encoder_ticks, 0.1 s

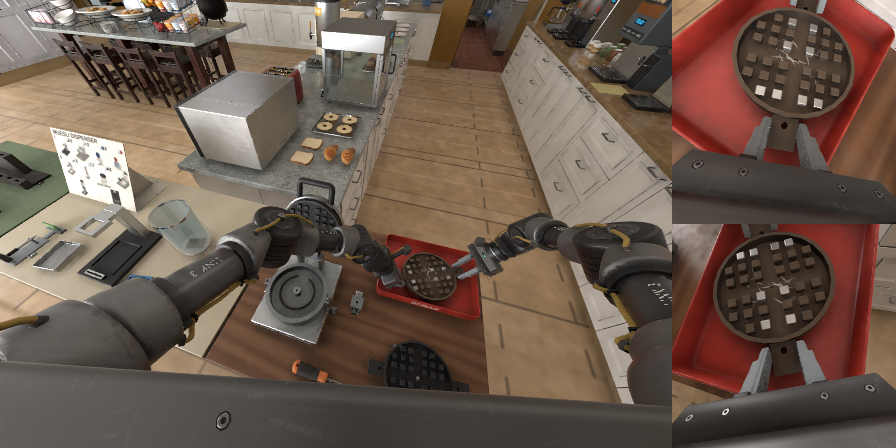R joints 68 39 -125 42 -34 54 -167, 524 -418 876, -10 56 -82, 98 18 0, 36. L joints 63 -13 -115 55 -27 -4 -104, 484 -199 876, 9 -55 -83, -98 -18 1, 36. Torso joints 922. Base. Camera 128 3 1611, 62 4 -78, 6 -100 0
2823,2487,623,2530,1664,2660,147,36,2767,1903,739,2678,1746,1999,870,36,922,0,0,2048

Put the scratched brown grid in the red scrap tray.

2800,2471,620,2496,1681,2670,151,0,2750,1896,728,2650,1762,2008,855,26,922,0,0,2048
